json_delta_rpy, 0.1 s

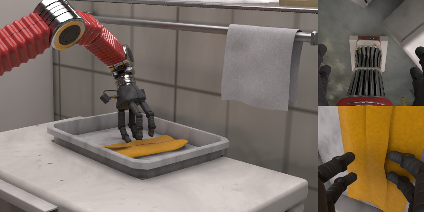R 390 -722 40, -40 -27 -88, 74 48 -48, 49, tips 18 -31 147, 18 34 147, -18 33 147, -18 -31 146. L 471 -22 183, 0 0 -100, 0 -100 0, 126, tips 18 74 147, 18 -74 147, -18 -74 147, -18 74 147. Camera -1071 -711 455, 97 -4 -22, -4 -100 2

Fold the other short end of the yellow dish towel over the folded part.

{"right": {"position": {"x": 3.6, "y": 1.8, "z": 3.1}, "rotation": {"roll": 2.1, "pitch": -3.4, "yaw": -0.1}, "grip": 0.37, "index": {"index_x": 0.0, "index_y": -1.2, "index_z": 0.2}, "middle": {"middle_x": 0.0, "middle_y": -2.1, "middle_z": 0.2}}}
